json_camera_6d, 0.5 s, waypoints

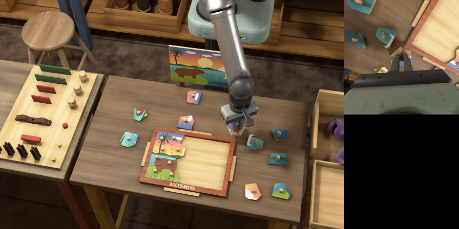R 225 42 1690, 5 58 81, -93 32 -16, 11. Base. Camera 1480, -5 -58 -81
{"arm": {"position": [0.225, 0.042, 1.690], "rotation": [0.355, 0.752, -0.556, -0.933, 0.319, -0.165], "gripper": 0.011}, "base": [0.000, 0.000, 0.000]}

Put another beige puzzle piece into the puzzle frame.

{"arm": {"position": [0.119, 0.061, 1.683], "rotation": [-0.203, 0.804, -0.559, -0.978, -0.134, 0.162], "gripper": 0.008}, "base": [0.000, 0.000, 0.000]}
